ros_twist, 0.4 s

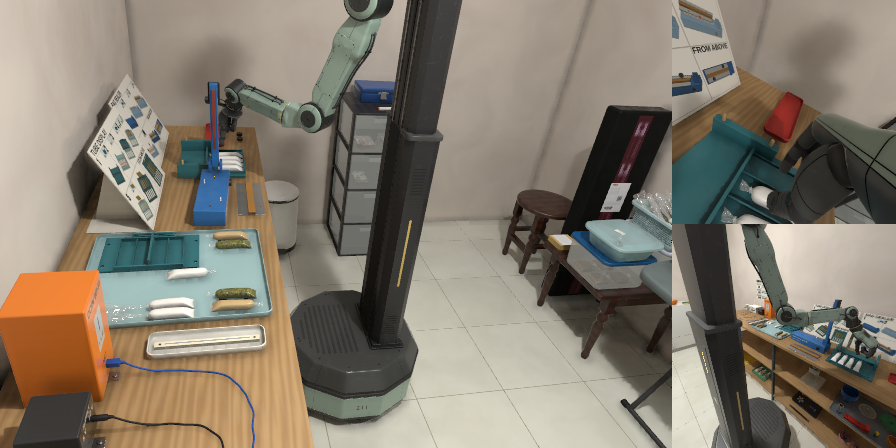R 506 -443 101, 17 1 -99, -1 -100 -2, 16, tips 19 32 149, 20 81 150, 8 52 89, -13 49 79. Base. Camera 475 1508 836, -21 -84 -50, -98 18 9

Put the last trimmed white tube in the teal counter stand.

twist: {linear: {x: -0.059, y: 0.090, z: 0.048}, angular: {x: 0.12, y: -0.25, z: 0.71}}
gripper: {position: 0.014}
thumb: {thumb_x: -0.001, thumb_y: 0.002, thumb_z: 0.000}
index: {index_x: 0.000, index_y: 0.000, index_z: 0.000}
middle: {middle_x: 0.000, middle_y: 0.000, middle_z: 0.000}
ring: {ring_x: 0.000, ring_y: 0.000, ring_z: 0.000}
cmd_vel: {linear: {x: 0.000, y: 0.000}, angular: {z: 0.000}}
